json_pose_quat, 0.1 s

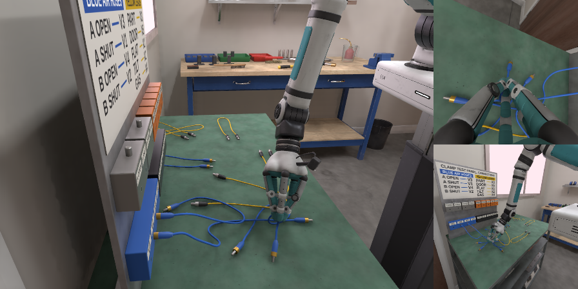R 510 269 75, 14 60 -79, 86 -46 -20, 0, tips 0 -6 149, 8 -1 151, 4 8 151, -5 7 150, -8 -3 146. Base. Camera 662 797 520, 0 -90 -45, -100 -1 1
{"arm": {"position": [0.510, 0.269, 0.075], "rotation": [0.241, -0.827, -0.458, -0.221], "gripper": 0.000, "thumb": [0.000, -0.006, 0.149], "index": [0.008, -0.001, 0.151], "middle": [0.004, 0.008, 0.151], "ring": [-0.005, 0.007, 0.150], "little": [-0.008, -0.003, 0.146]}, "base": [0.000, 0.000, 0.000]}

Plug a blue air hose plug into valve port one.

{"arm": {"position": [0.508, 0.263, 0.052], "rotation": [0.222, -0.831, -0.466, -0.205], "gripper": 0.051, "thumb": [0.000, 0.028, 0.124], "index": [-0.036, 0.012, 0.112], "middle": [-0.023, -0.032, 0.112], "ring": [0.020, -0.028, 0.113], "little": [0.027, 0.009, 0.114]}}
